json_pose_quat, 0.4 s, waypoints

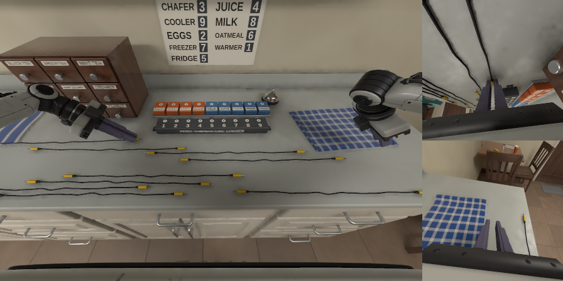R 456 -547 87, 1 -71 -70, -100 -1 0, 17. L 527 303 17, 2 -71 -71, 100 3 0, 8. Base. Head 0 50. Camera 146 0 451, 64 0 -77, 0 -100 0
{"right": {"position": [0.456, -0.547, 0.087], "rotation": [0.269, 0.657, -0.648, 0.274], "gripper": 0.017}, "left": {"position": [0.527, 0.303, 0.017], "rotation": [0.277, 0.643, 0.663, -0.266], "gripper": 0.008}, "base": [0.000, 0.000, 0.000], "head": [-0.001, 0.873]}

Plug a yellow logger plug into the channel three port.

{"left": {"position": [0.540, 0.274, 0.085], "rotation": [0.222, 0.775, 0.578, -0.126], "gripper": 0.000}}
